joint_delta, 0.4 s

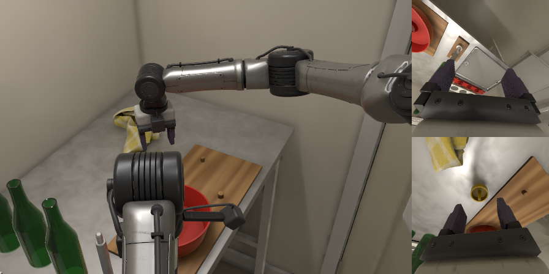R joints 38 63 -40 69 70 -85 -108, 496 -599 95, -1 1 -100, -96 -28 0, 62. L joints 73 5 -71 98 75 -109 88, 444 -73 269, 0 0 -100, 0 100 0, 94. Torso joints 586. Camera 390 266 769, -2 -79 -61, -100 3 0

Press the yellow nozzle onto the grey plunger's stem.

R495491497485492517493500
